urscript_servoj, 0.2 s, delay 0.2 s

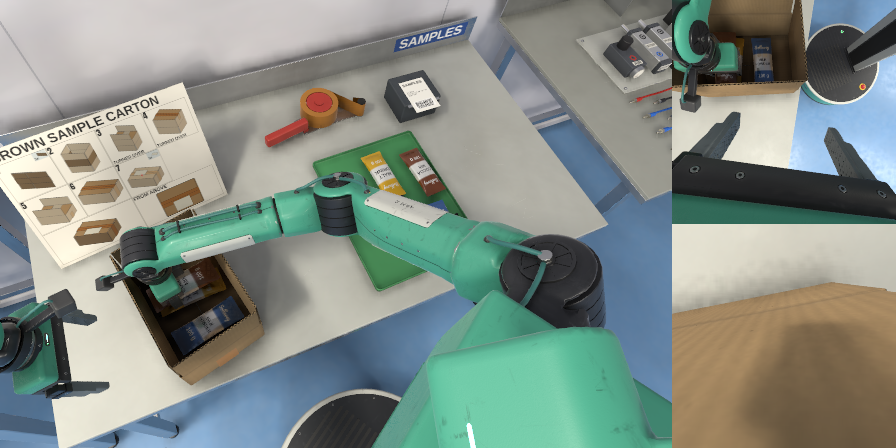R joints 56 11 -74 66 56 -84 -19, 645 -31 60, 0 0 -100, 94 -33 0, 57. L joints 73 40 -73 99 97 -89 -65, 562 137 301, -20 -31 -93, -85 53 0, 100. Torso joints 781. Base. Camera 211 74 1051, 22 -41 -88, -81 -58 7
servoj([0.9717, 0.1973, -1.2857, 1.1530, 0.9728, -1.4582, -0.3279]) # right
rq_move(122) # right
servoj([1.2663, 0.7022, -1.2678, 1.7252, 1.7002, -1.5465, -1.1327]) # left
rq_move(24) # left
set_torso([0.781])
set_base([0.000, 0.000, 0.0000])

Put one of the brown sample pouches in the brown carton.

servoj([0.9563, 0.1895, -1.2901, 1.1235, 0.9615, -1.4313, -0.3402]) # right
rq_move(144) # right
servoj([1.2661, 0.7017, -1.2678, 1.7239, 1.7005, -1.5466, -1.1334]) # left
set_base([0.000, 0.000, 0.0002])
